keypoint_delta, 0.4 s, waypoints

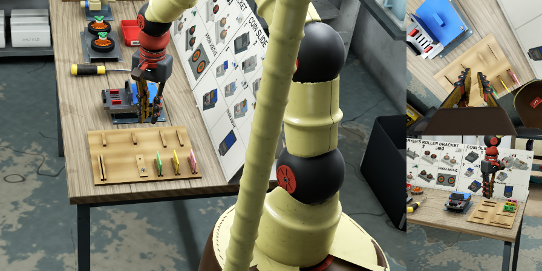R -42 1014 1436, 0 100 1, 94 0 -35, 17. Base. Camera 1113, 6 60 80, 100 -10 0

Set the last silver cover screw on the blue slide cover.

R493503451499501482503501515
